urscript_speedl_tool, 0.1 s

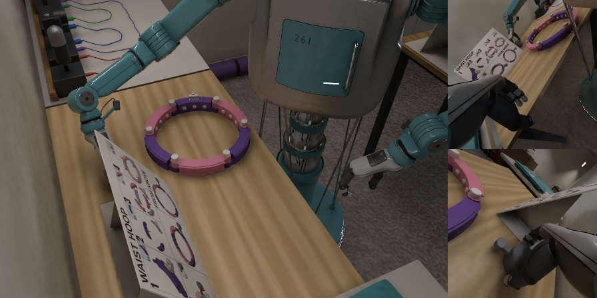R -301 860 773, 0 100 0, 51 0 -86, 72, tips 15 3 124, 21 90 125, 5 90 126. L 335 779 650, 0 100 0, 100 0 5, 32, tips 15 -23 124, 22 -70 126, 4 -71 126. Base. Camera 897, 0 70 71, 100 0 0

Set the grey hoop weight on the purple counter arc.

speedl(in_tool([0.000, 0.000, 0.000, 0.00, 0.00, 0.00]), a=5) # right
rq_move(113) # right
set_thumb([0.000, 0.060, 0.000]) # right
set_index([0.000, -0.050, 0.000]) # right
set_middle([0.000, -0.050, 0.000]) # right
speedl(in_tool([0.000, 0.000, 0.000, 0.00, 0.00, 0.00]), a=5) # left
rq_move(169) # left
set_thumb([0.000, 0.000, 0.000]) # left
set_index([0.000, 0.000, 0.000]) # left
set_middle([0.000, 0.000, 0.000]) # left
set_base([0.000, 0.000, 0.00])
